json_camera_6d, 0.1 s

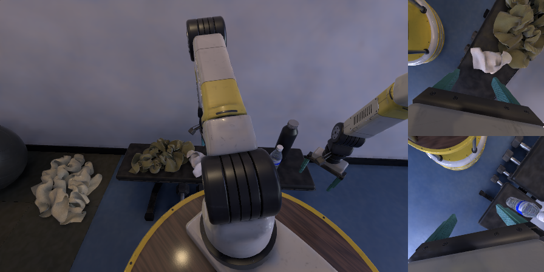R 471 180 811, 0 70 71, -67 -53 52, 110. L 14 75 1019, 0 72 70, -27 -67 69, 90. Camera 1404, 0 -70 -71
{"right": {"position": [0.471, 0.180, 0.811], "rotation": [-0.744, 0.476, -0.470, -0.669, -0.528, 0.523], "gripper": 0.110}, "left": {"position": [0.014, 0.075, 1.019], "rotation": [-0.963, 0.185, -0.195, -0.268, -0.674, 0.688], "gripper": 0.090}}

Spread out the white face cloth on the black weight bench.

{"right": {"position": [0.471, 0.180, 0.811], "rotation": [-0.744, 0.477, -0.469, -0.669, -0.529, 0.523], "gripper": 0.110}, "left": {"position": [0.015, 0.077, 1.021], "rotation": [-0.993, 0.069, -0.093, -0.114, -0.696, 0.709], "gripper": 0.086}}
